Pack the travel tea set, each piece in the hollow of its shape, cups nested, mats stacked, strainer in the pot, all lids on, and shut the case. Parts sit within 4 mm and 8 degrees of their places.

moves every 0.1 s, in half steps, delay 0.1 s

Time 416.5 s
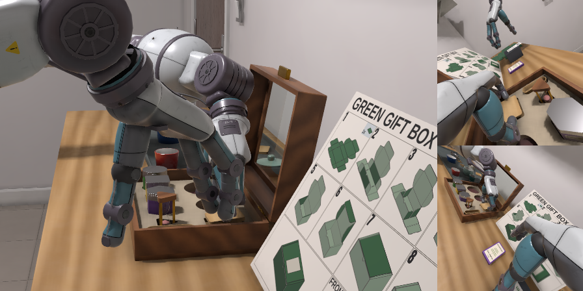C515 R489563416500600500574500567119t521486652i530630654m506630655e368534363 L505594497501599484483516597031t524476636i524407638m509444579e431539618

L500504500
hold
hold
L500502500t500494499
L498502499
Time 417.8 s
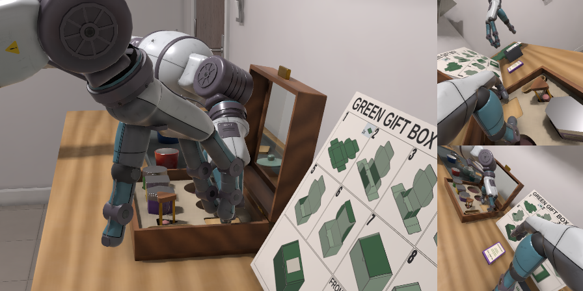C515 R489563416500600500574500567119t521486652i530630654m506630655e368534363 L505595497501599484483516597032t524477638i523406640m509444579e431540618

L502502501t497502502
L502500501
L503498500t498504503
L503496500
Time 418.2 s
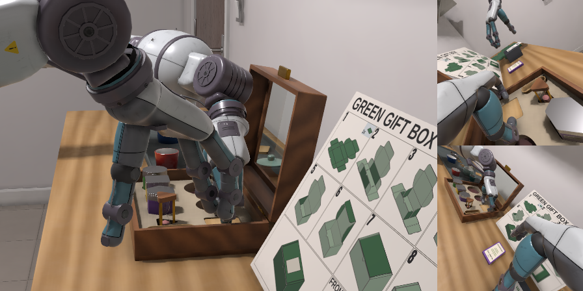C515 R489563416500600500574500567119t521486652i530630654m506630655e368534363 L505595497501599484482516597032t521477639i523405642m509444579e431539618

Lt500504502
Lt501503501
hold
Lt502502500
L499498502t502502500
L497482500t502502499
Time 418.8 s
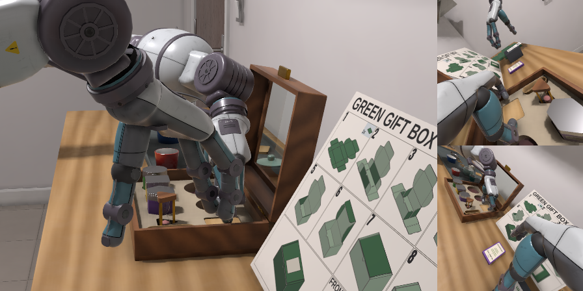C515 R489563416500600500574500567119t521486652i530630654m506630655e368534363 L505594497501599484483516597035t522479641i523405642m509444579e431539618

L499460502t502501500m500500501
L495436509t500499500m500501506e499464510
L491428519t500499500i500499500m500500507
L487442545502490501500m500500507e480452549
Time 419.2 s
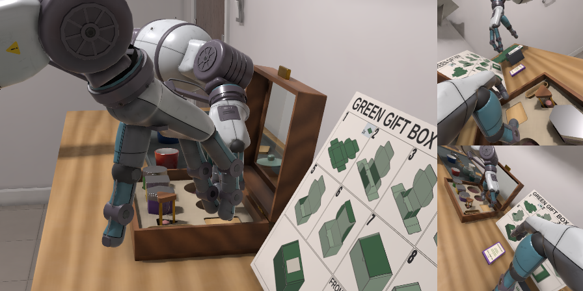C515 R489563416500600500574500567119t521486652i530630654m506630655e368534363 L505586498501599484483516597036t524481641i523405642m509444581e431535619

L482466569503478503500m500500507
L479486588503474503500m500501506
L476494594503474503500m500501504e453458587
L476496596503474503500m500501502
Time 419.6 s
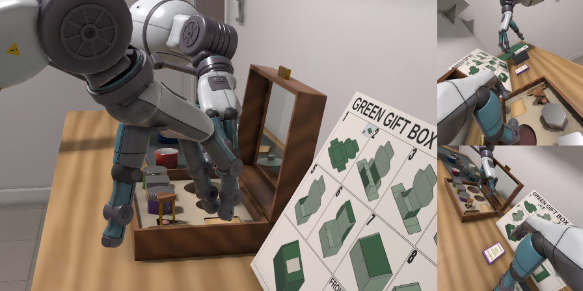C515 R489563416500600500574500567119t521486652i530630654m506630655e368535363 L501578511503599486470514594035t524480641i523404642m509445591e425525633

Re501498498 L478494595503472503500e446458580
L475498595503472503500m500500501
L476494594504474501500e442460569
L476496594504474501500
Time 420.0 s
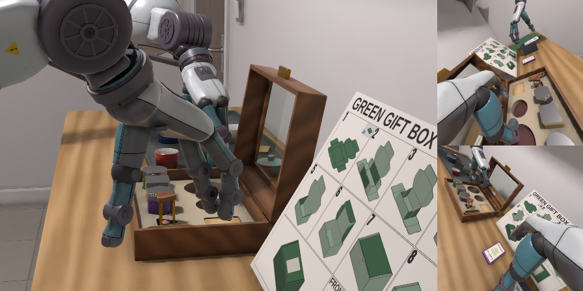C515 R489563416500600500574500567119t521486652i530630654m506630655e368534363 L496577532504599488451512586035t524480641i523404642m509446593e413516651

L476496594506474502500e440466559
L475496595506474502500
L476496591504474501500e438472552
L483496583503474503500
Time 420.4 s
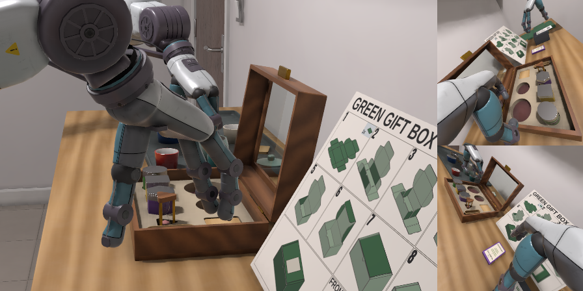C515 R489564416500600500574500567119t521486652i530630654m506630655e368535363 L491576553505600493434509575035t524480641i523404642m509446593e400510665

L491498577503472503500
L501500565503468503500e467480522
L510502552503466503500
L518502543502466501500
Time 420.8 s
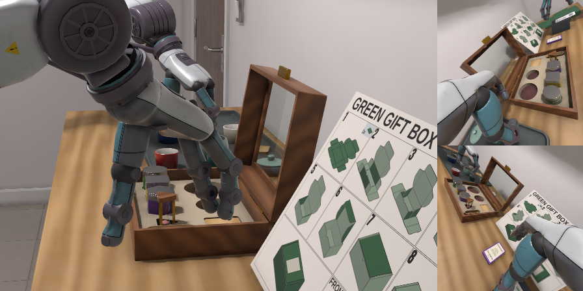C515 R489563417500600500574500567119t521486652i530630654m506630655e368535363 L489576570505600495419507559035t524480641i523404642m509446593e390506673

L521504537502466501500
L524502537502464501500e500484494
L524504537502464501500
L524502537502464501500
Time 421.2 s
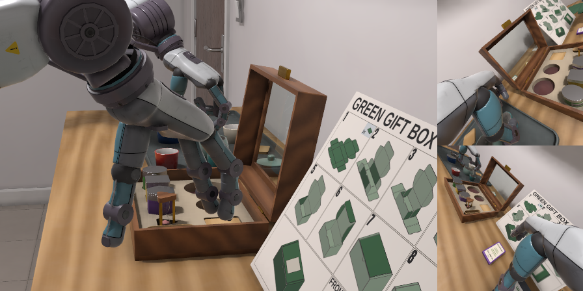C515 R489563416500600500574500567119t521486652i530630654m506630655e368534363 L493576579505600496407506535035t524480641i523404642m509446593e388503673

L525502535502466501500
L525502535500466500500e509490489
L525502535500464500500
L524500537502464501500
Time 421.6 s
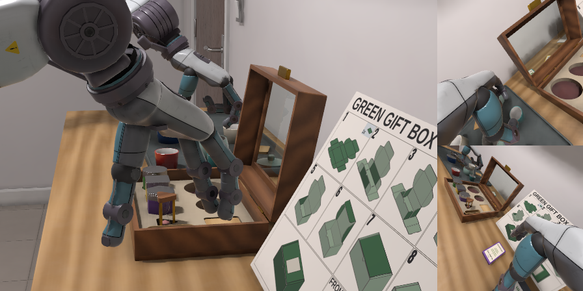C515 R489563416500600500574500567119t521486652i530630654m506630655e368534363 L498577587504600497401505510035t524480641i523404642m509446593e389502672

L522504535502466501500
L522504535502466501500e515492483
L522504535502464501500
L525502535502464501500
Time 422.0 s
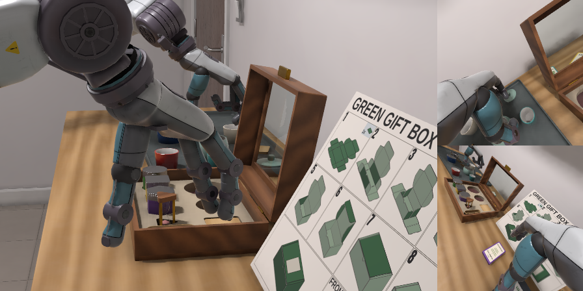C515 R489563416500600500574500567119t521486652i530630654m506630655e368534363 L503577595504600498401503483035t524480641i523404642m509446593e391500670

L525502535502466501500
L522504535502466501500e520492477
L522502535502464501500
L523500534502464501500
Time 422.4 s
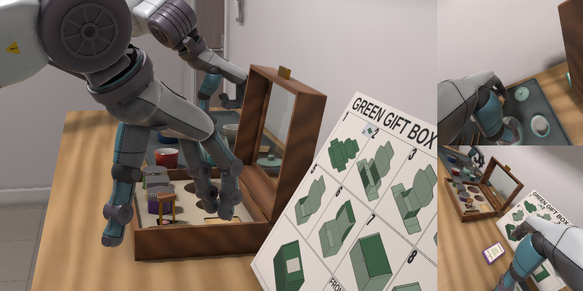C515 R489563416500600500574500567119t521486652i530630654m506630655e368535363 L508578603503600498409502458035t524480641i523404642m509446593e395500666

L523502534502466501500
L524504537502466501500
L524504537502464501500e527496473
L523504534502464501500
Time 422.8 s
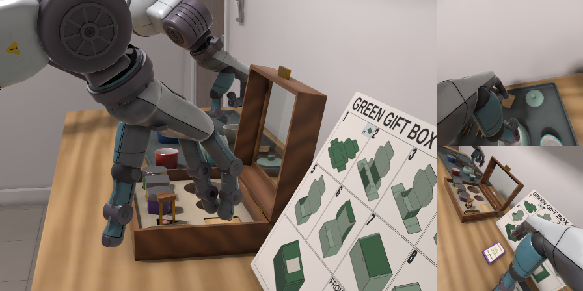C515 R489563416500600500574500567119t521486652i530630654m506630655e368535363 L514578611503600499424501435035t524480641i523404642m509446593e400500662

L523502534502466501500
L522506535500466503500
L524502537502464501500
L524502537502464501500e529504464
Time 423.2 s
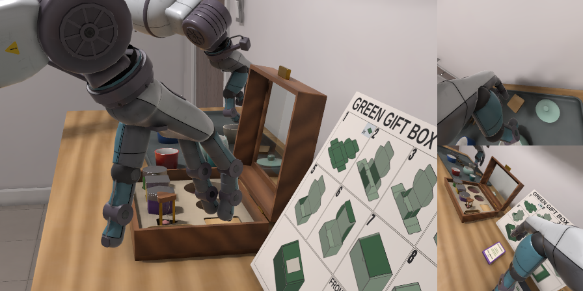C515 R489563416500600500574500567119t521486652i530630654m506630655e368534363 L518579619501600499444500417035t524480641i523404642m509446593e405501656

L522504535502466501500
L523504534502466501500
L525506532502466501500
L519526527502472501500
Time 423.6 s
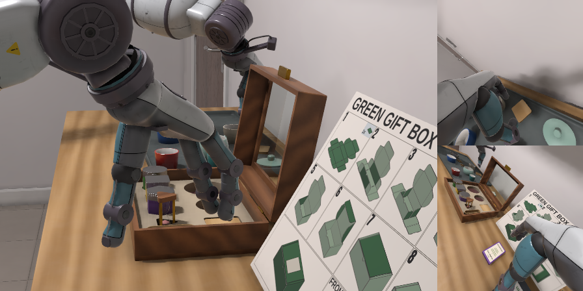C515 R489563416500600500574500567119t521486652i530630654m506630655e368535363 L524579627501600500468500405035t524480641i523404642m509446593e411503649

L513546519502482501500e523524477
L506562511502490501500
L503564503
L499558502
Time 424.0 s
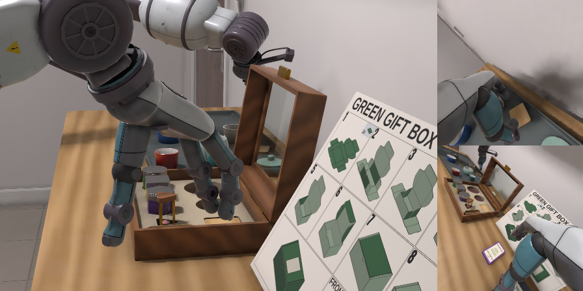C515 R489563416500600500574500567119t521486652i530630654m506630655e368534363 L527588632499600500483499401035t524480641i523404642m509446593e416509644

L499540502
L499520502
hold
hold
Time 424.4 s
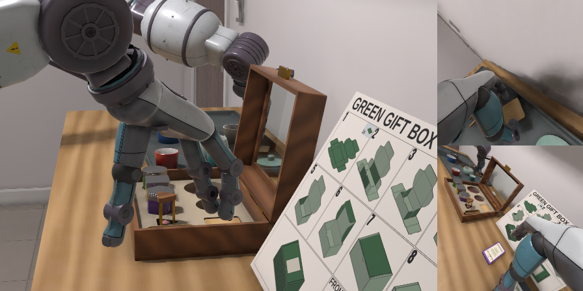C515 R489563416500600500574500567119t521486652i530630654m506630655e368534363 L527597632499600500483500401035t524480641i523404642m509446593e417514644

L501506498
L501510498
L501512498e503502497
Re500500500 L502510501
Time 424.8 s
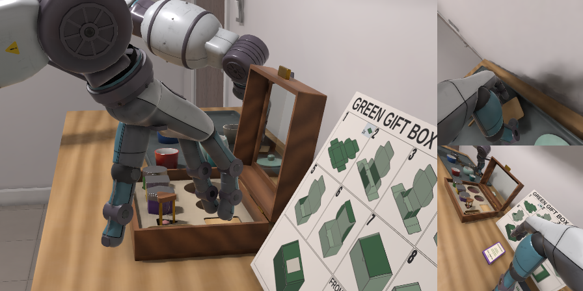C515 R489563416500600500574500567119t521486652i530630654m506630655e368534363 L527599632499600500483500401035t524480641i523404642m509446593e418515644

L502508501e501502498
Re503508500 L497514500t500499498i500501498
L504502498t499498499i500502499m500500499e500496497
L497516500t500499498i501501498m500501500
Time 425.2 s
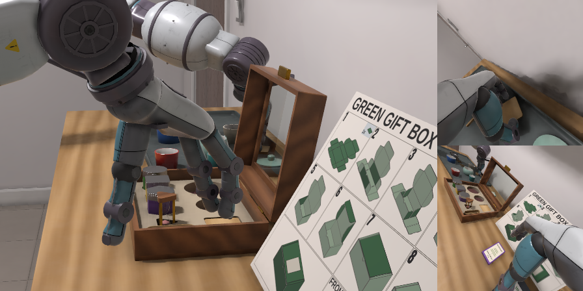C515 R489564416500600500574500567119t521486652i530630654m506630655e368534363 L527601632499600500483500401034t524479640i523405641m509446593e418515644

L501506498t500499500i500501500m500501500
L499512502t500497499i500503499m500500498
L500512500t500500501i500501500m500499500
L500516500t500497500i500503499m500500498
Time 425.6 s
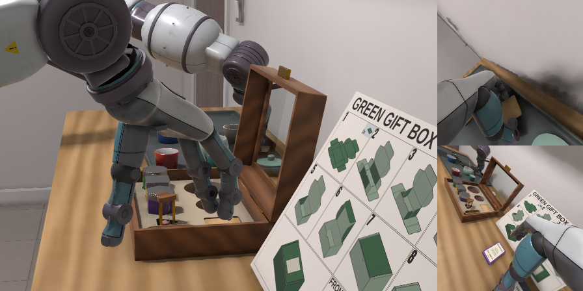C515 R489563416500600500574500567119t521486652i530630654m506630655e368534363 L527602632500600500483500401032t523478638i524406640m509446592e418516643

L500518500m500500497
Lt501497499m500500496
L499518502i501503499m500500496
hold
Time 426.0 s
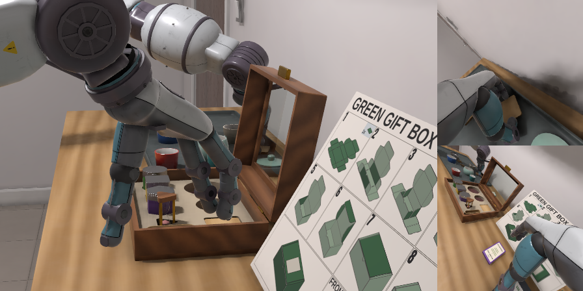C515 R489563416500600500574500567119t521486652i530630654m506630655e368534363 L527602631500600500483500401031t523478638i524406639m509446588e418516643

hold
hold
L502516501
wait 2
L502510501
L502506501
L500502500
L500498500
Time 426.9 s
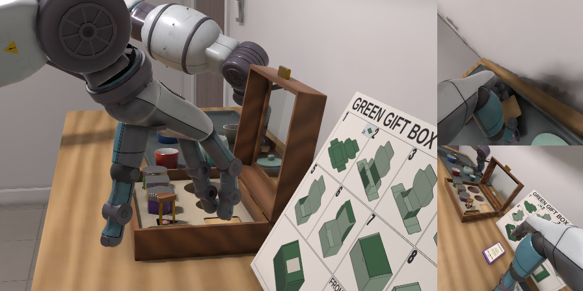C515 R489563416500600500574500567119t521486652i530630654m506630655e368534363 L527602632500600500483500401031t523478637i524407638m509446587e418517643

L499496502t501497499i500503499m500500499
hold
L500498500t500497499
L502496501t500496499i500503499m500500499
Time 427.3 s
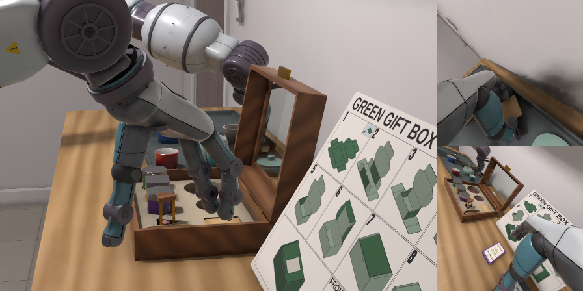C515 R489563416500600500574500567119t521486652i530630654m506630655e368534363 L527601632499600500483500401030t524477637i524408638m509446586e418516644

L502494501m500499498
L500494500t500495499i500504499m500499497
L500494500i501505498m500499497
L500494500t500494498i501506498m500500497
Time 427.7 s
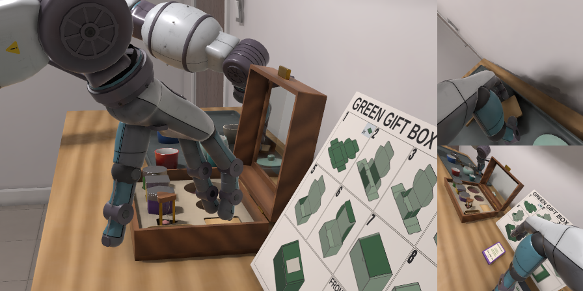C515 R489563416500600500574500567119t521486652i530630654m506630655e368534363 L527600632499600500483500401030t524477637i524407638m509445584e418516644

L500494500t500493498m500500497
L500494500
L500492500m500499498
L500492500
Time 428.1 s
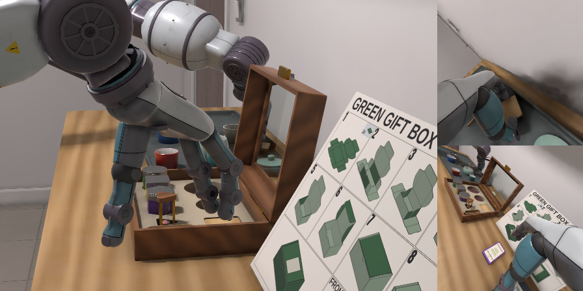C515 R489563416500600500574500567119t521486652i530630654m506630655e368534363 L527599632499600500483500401030t524477637i524407638m509445580e418515644

hold
hold
L500500500
hold
L500496500e500492497
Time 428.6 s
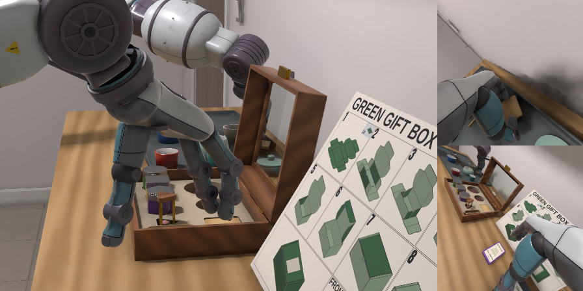C515 R489563416500600500574500567119t521486652i530630654m506630655e368534363 L527598632499600500483500401031t524477637i524407638m509444579e418515644

L500478500
L498458499
L497436497
L495426496500502500500e487460502
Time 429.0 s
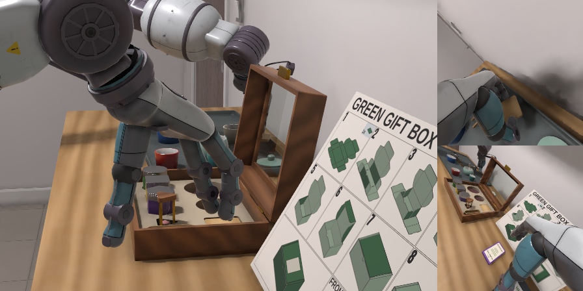C515 R489563416500600500574500567119t521486652i530630654m506630655e368535363 L527592632500600500483500401031t524477637i524407638m509444579e417512644

L491440486500512500500
L486462477500524500500
L480482472500532500500
L477492469500536497500e467478538
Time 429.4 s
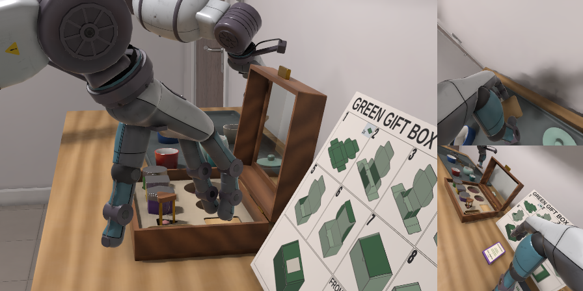C515 R489563416500600500574500567119t521486652i530630654m506630655e368535363 L524580628500600500471500404031t524477637i524407638m509444579e413505647

L475498465500536497500
L475496465498536499500
L475500465498536499500
L477498466498536499500e469492532
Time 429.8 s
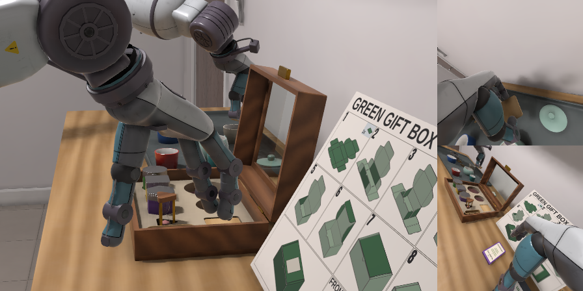C515 R489563416500600500574500567119t521486652i530630654m506630655e368534363 L519580621502600501446502416031t524477637i524407638m509444579e407501654

L475498468498536499500
L475498468498534499500
L475498468498534499500
L475498468498536499500e472496526
